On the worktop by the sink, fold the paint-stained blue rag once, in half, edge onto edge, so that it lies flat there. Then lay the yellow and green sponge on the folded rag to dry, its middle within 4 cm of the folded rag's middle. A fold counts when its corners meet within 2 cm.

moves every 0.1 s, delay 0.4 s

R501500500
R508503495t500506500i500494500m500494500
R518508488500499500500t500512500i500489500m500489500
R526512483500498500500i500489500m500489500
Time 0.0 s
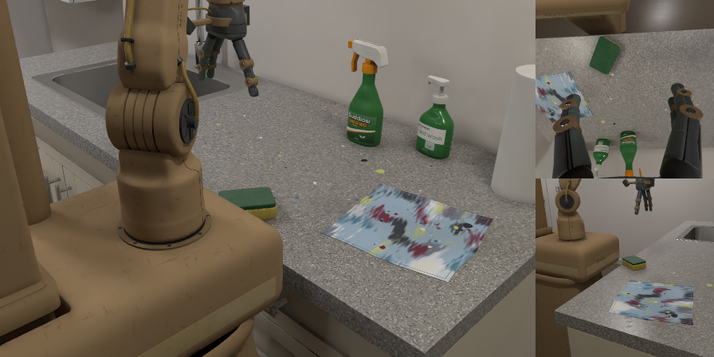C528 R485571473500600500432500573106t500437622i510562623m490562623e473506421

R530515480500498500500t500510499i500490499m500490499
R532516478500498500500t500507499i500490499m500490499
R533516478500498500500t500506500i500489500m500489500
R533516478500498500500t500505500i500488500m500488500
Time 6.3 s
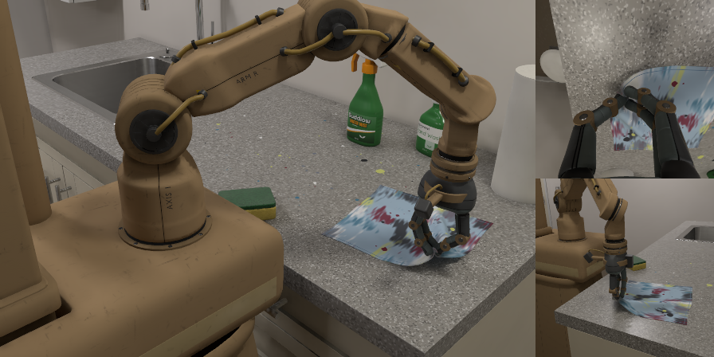C528 R563616418497600502420497560000t500495620i510506621m490505622e519534410

R497487503498500497500
R493475506495500493500
R486469510492500490500
R480470515490500488500
R474478519490500487500
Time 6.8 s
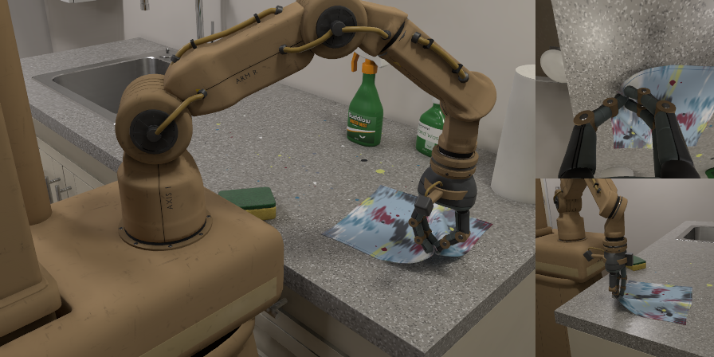C528 R563616418497600502420496560000t500495620i510506621m490505622e519533410

R471486522489500487500
R470494522489500487500
R472501521489500486500
R474506520489500486500
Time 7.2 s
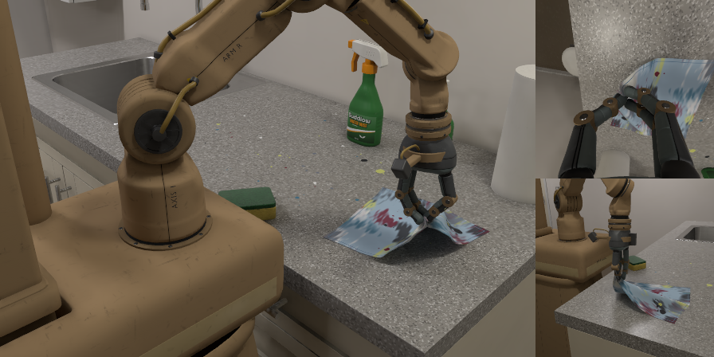C528 R558604422512599491421515559000t500495620i510506621m490505622e508520414

R476510519489500486500
R478515516490500486500
R479518514490500486500
R482520512490500486500
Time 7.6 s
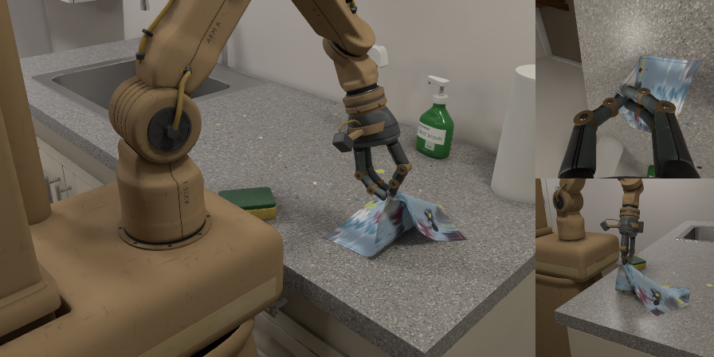C528 R545600431533591475427541555000t500495620i510506621m490505622e495513422

R485522511491501487500
R487523508492500489500
R489523506493500491500
R490523504495500492500
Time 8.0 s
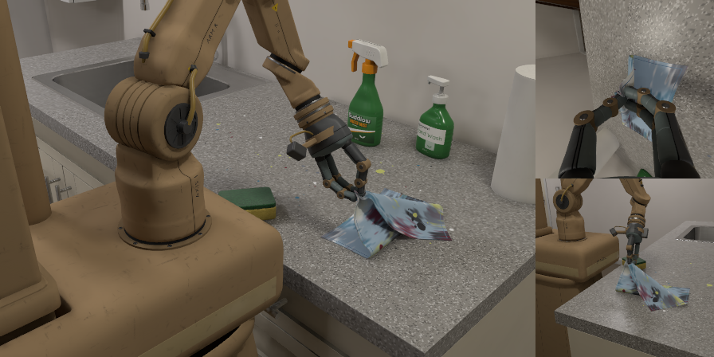C528 R535605439552576461438565545000t500495620i510506621m490505622e490518435

R492521503495500493500
R496512501
R499504500
hold
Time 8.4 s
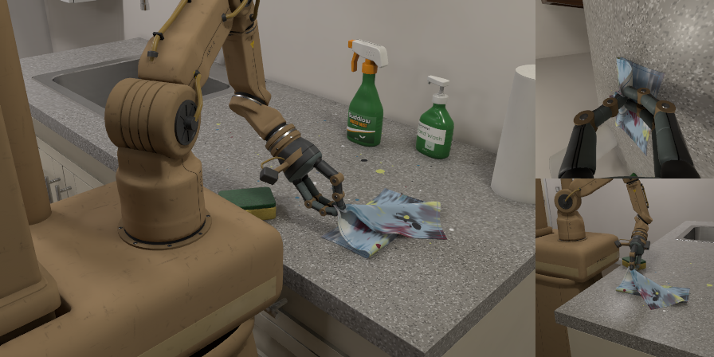C528 R529615443564560452452580536000t500495620i510505621m490505622e486532449

hold
hold
hold
R502500500
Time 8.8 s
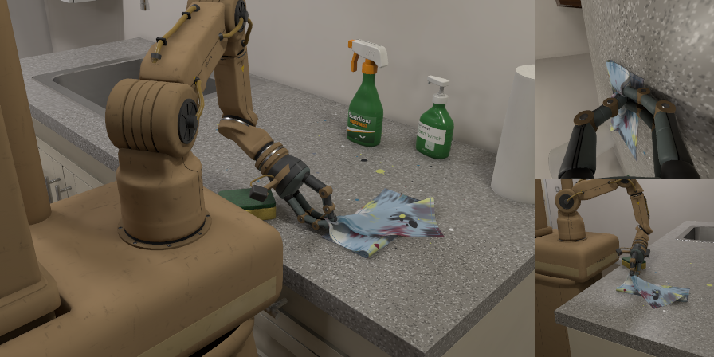C528 R527620443568553449458585532000t500495620i510505621m490505622e483540454

hold
hold
hold
hold
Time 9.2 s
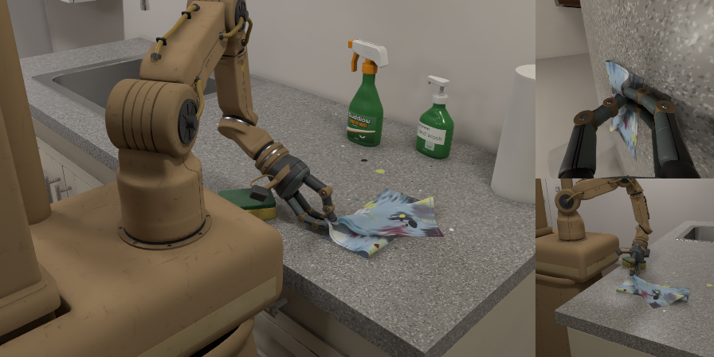C528 R527620443568553449457585532000t500495620i510505621m490505622e483540454

hold
Rt500508496i500493497m500493497
Rt500500499i500500499m500500499
Rt500491502i500507501m500508501
Rt500488503i500510502m500510502
Rt500488503i500510502m500510502
Rt500493501i500506501m500506501
Rt500498500
hold
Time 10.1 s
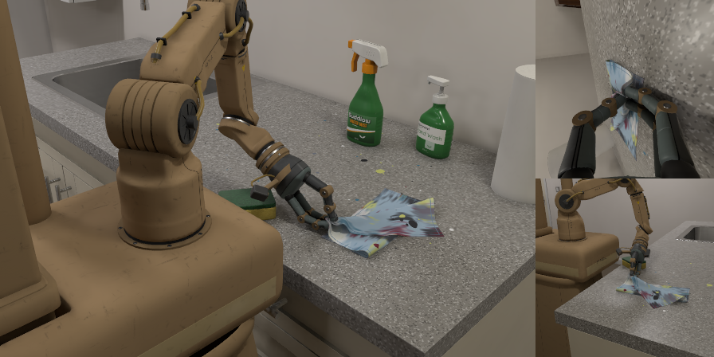C528 R527620444567553449457585532002t500492620i510508622m490508622e484540454

R498498502
R491494507
R491488507502500503500t500502499i500499499m500498499
R498481503507500509500t500506498i500496499m500495499
R507477497513502515500t500505500i500496500m500495500
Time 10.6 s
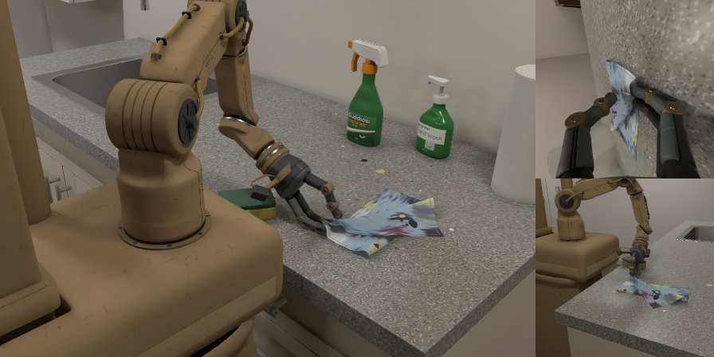C528 R527620444567553449457585532018t500483622i510515623m490515623e484540454

R515478491517505519500
R519483488520509520500t500502501i500497501m500496501
R521491488521513519500t500502500i500496500m500497500
R522497488521516518500t500504499i500497499m500497499
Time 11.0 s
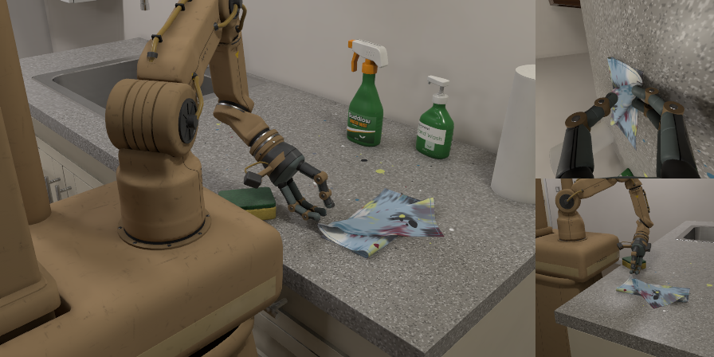C528 R524615446564560452452580536015t500485621i510515622m490514623e482533451

R522500487522517517500t500501500i500498500m500499500
R522500486522517516500t500503499i500498499m500497499
R522500486521516516500t500507497i500494498m500493498
R520501488518514515500t500501500i500499500m500499500
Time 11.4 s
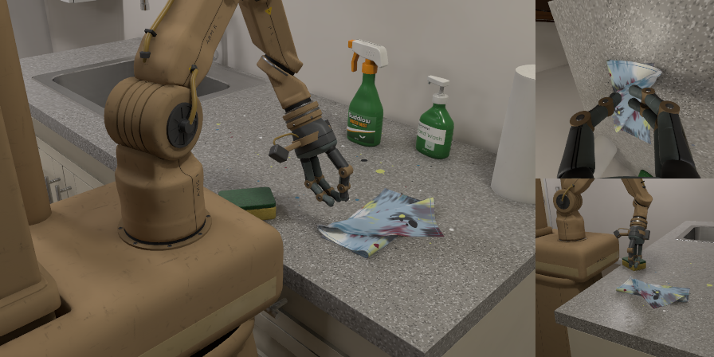C528 R531609442537587468439549562007t500489622i510511623m490510623e491517433

R515502492515511511500t500503499i500497499m500497499
R509501495510507507500t500496502i500502501m500504501
R504500498i500502501m500503501
hold
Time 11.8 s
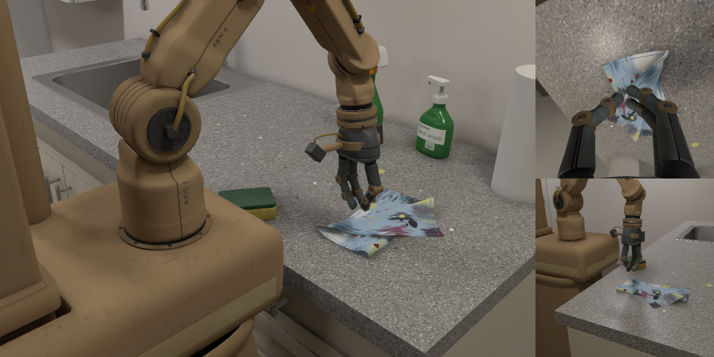C528 R539609437508599493451510587000t500493621i510508622m490507622e501517421

hold
hold
R500502502499502500500t500494500i500506500m500506500
R500503504499504500500t500488500i500512500m500512500
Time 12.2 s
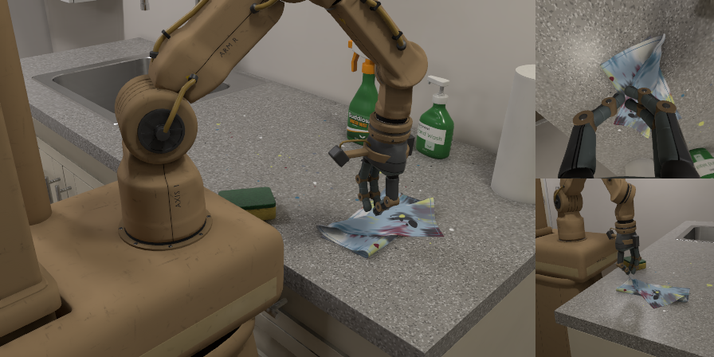C528 R543609434496600508461491592000t500492621i510507622m490507622e507519416

R500503506499505499500t500483500i500517500m500517500
R500503506499505499500t500481500i500519500m500519500
R500503506499505500500t500481500i500520500m500520500
R500504505499505500500
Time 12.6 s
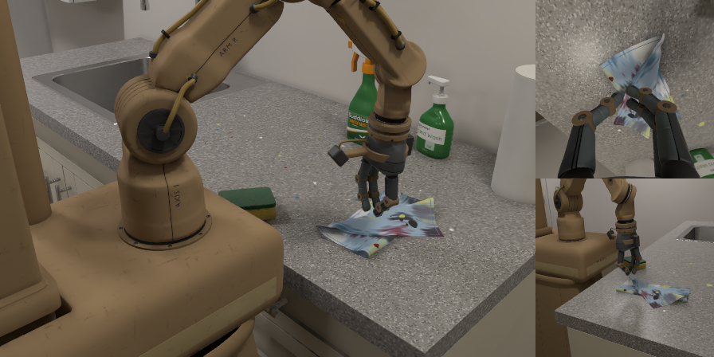C528 R543609435496600507462492592004t500490622i510509623m490509623e507520416

R500504505499505500500i500509500
R500503506499505500500
R500503506498505500500
R500503506498505499500
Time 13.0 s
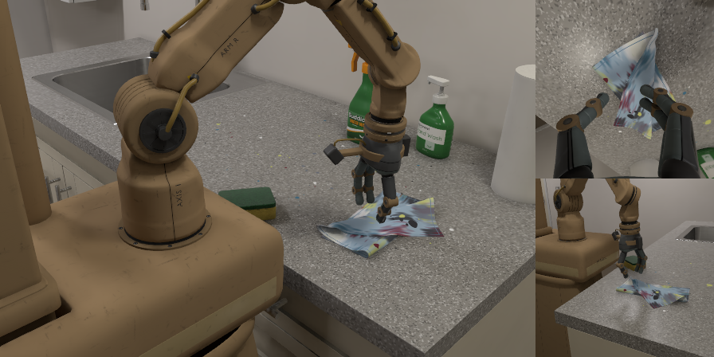C528 R543611438498600506469494595043t500470622i510528623m490528623e507520418

R500504505499505499500
R500504505499504500500
R500503506499505500500
R500503506499505500500
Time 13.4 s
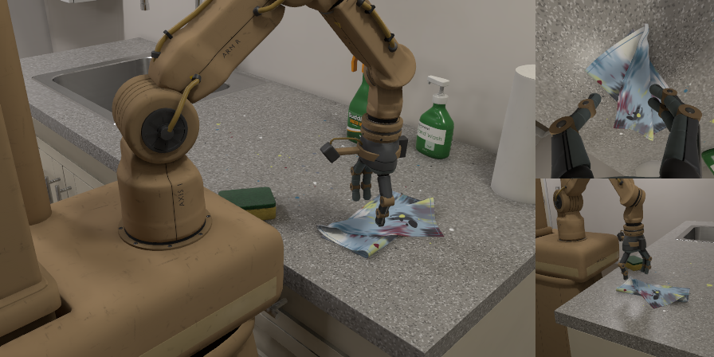C528 R543612440498600504477496597059t500463622i510536623m490536623e507522420

R500504505499505500500
R500505504499505500500
R500505504499505499500
R500507504499504499500
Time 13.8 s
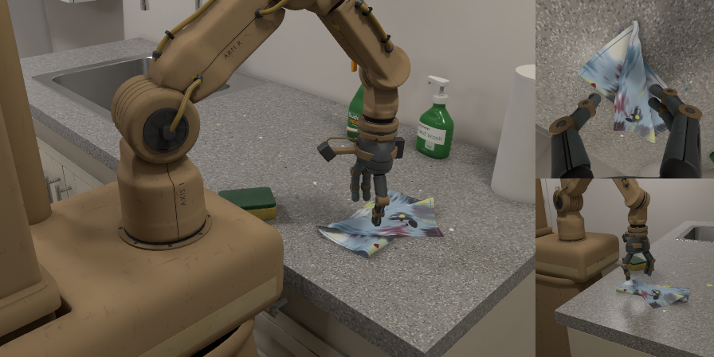C528 R542614442499600502483498598059t500463622i510536623m490536623e507523423

R500513503
R501518502
R501518500
R501514499t500498500i500502500m500502500
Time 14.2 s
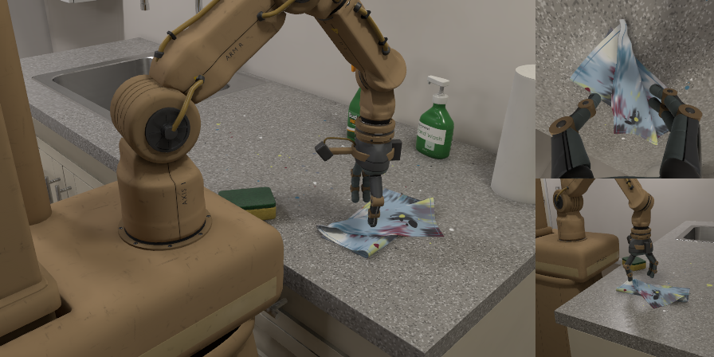C528 R542616445500600500491500600059t500463622i510537623m490536623e507524425

R501507499500499500500
R502503498500497500500t500498500m500502500
R503503497500496501500t500496500i500505500m500505500
R502502497500496501500t500498500i500503501m500504501
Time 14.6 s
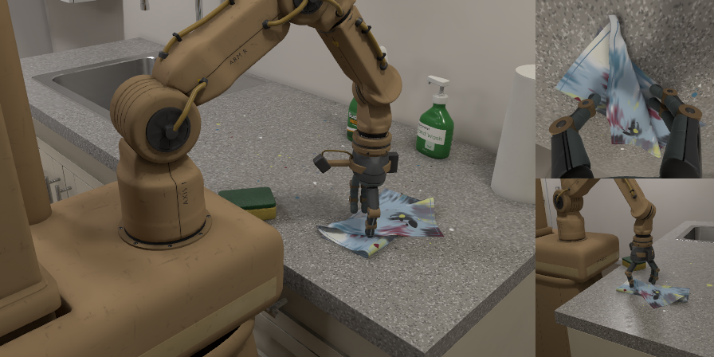C528 R542623446500600499493501600059t500463622i510537623m490536623e509528427

R502502497499496500500t500494500i500506501m500507501
R503502497499496500500t500496501i500503501m500504501
R503503498499496500500t500492500i500507500m500508500
R502503498499497500500t500496500i500504500m500506500
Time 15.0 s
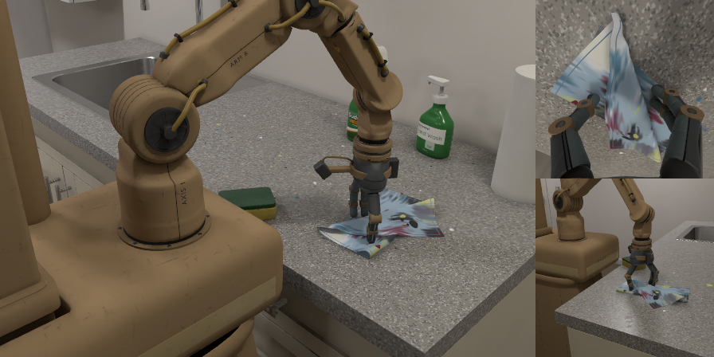C528 R542624445500600500490500599063t500461622i510539623m490539623e510529426

R502503498499497500500t500493500i500508500m500509500
R503503498499497500500t500494500m500508500
Rt500494499m500507499
hold
